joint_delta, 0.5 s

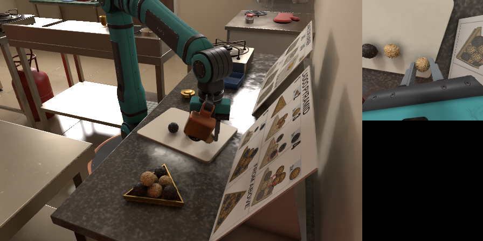R joints -22 -10 117 0 73 46, 508 183 49, 0 0 -100, 40 92 0, 34. Camera 1147 -57 528, -82 20 -53, 25 97 -2

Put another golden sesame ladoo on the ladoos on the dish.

R561506447500547439497
